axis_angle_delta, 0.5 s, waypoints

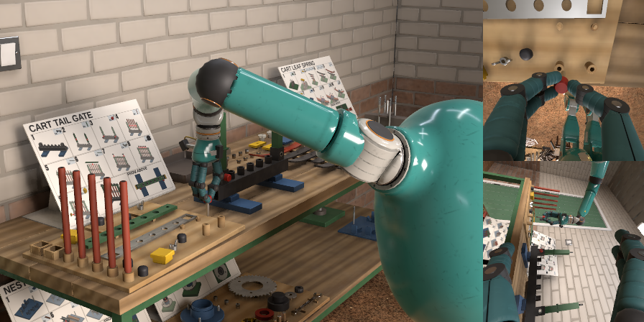R 287 -174 962, 23 95 21, -24 -15 96, 126, tips 0 -75 146, 12 74 147, -12 74 147. L 496 307 965, 3 1 -100, 25 -97 0, 8, tips 0 13 144, 12 -10 146, -12 -14 146. Base. Camera -814 1294 1523, 74 -62 -28, -64 -77 -1

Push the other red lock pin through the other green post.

right position: 0.0 0.0 0.0; thumb: 0.0 0.0 0.0; index: 0.0 0.0 0.0; middle: 0.0 0.0 0.0
left position: 2.9 -14.3 1.9; rotation: 0.26 -0.97 0.00 32.3; gripper: 0.0; thumb: 0.0 -2.2 -1.1; index: 0.0 1.6 -0.7; middle: 0.0 1.9 -0.8
